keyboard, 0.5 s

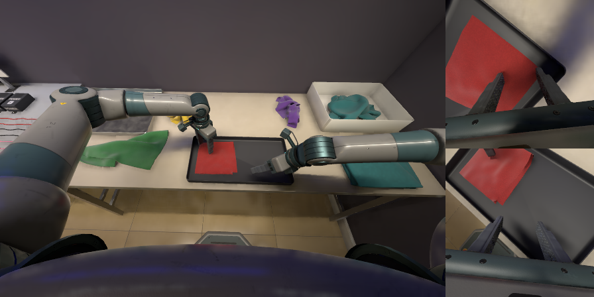R 160 595 313, -41 87 26, 83 24 51, 70. L -86 648 455, 0 100 0, -68 0 73, 68. Base. Camera 676, 0 83 57, 100 0 0

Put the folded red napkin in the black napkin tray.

L> f14
